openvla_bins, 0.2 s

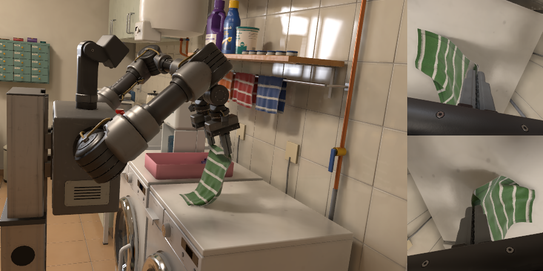R 86 54 1421, 21 93 29, -91 30 -30, 2. L 30 23 1565, 21 94 28, 91 -29 30, 2. Base. Camera 1375, 8 -98 -18

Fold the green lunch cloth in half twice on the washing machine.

143 118 126 132 130 120 0 142 118 127 132 132 119 11 128 128 128
